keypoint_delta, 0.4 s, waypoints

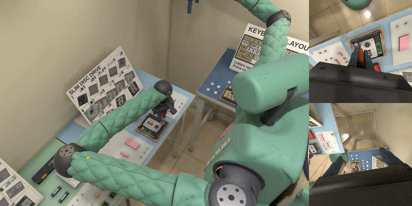R 215 753 1289, 0 100 0, 44 0 90, 110. L 42 1079 780, 0 100 0, -91 0 -41, 16. Camera 1978, 0 78 63, 100 0 0

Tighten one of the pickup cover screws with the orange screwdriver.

R500500500 L500502499506501525494501477
